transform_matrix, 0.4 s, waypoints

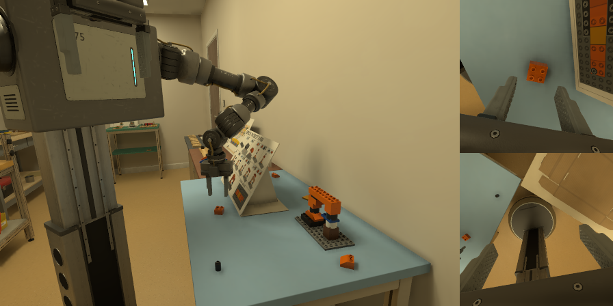R 363 -133 486, 0 0 -100, 0 -100 0, 110. L 224 317 83, 0 0 -100, 94 34 0, 52. Camera 739 -378 439, -53 81 -23, 84 54 -3
right matrix: 1.000 0.000 -0.001 0.363 0.000 -1.000 0.000 -0.133 -0.001 0.000 -1.000 0.486; gripper: 0.110
left matrix: -0.339 0.941 0.002 0.224 0.941 0.339 0.000 0.317 -0.001 0.002 -1.000 0.083; gripper: 0.052

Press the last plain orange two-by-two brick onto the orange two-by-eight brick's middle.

right matrix: 1.000 0.001 -0.001 0.363 0.001 -1.000 0.000 -0.132 -0.001 0.000 -1.000 0.487
left matrix: -0.340 0.941 0.002 0.224 0.941 0.340 -0.001 0.316 -0.001 0.001 -1.000 0.071
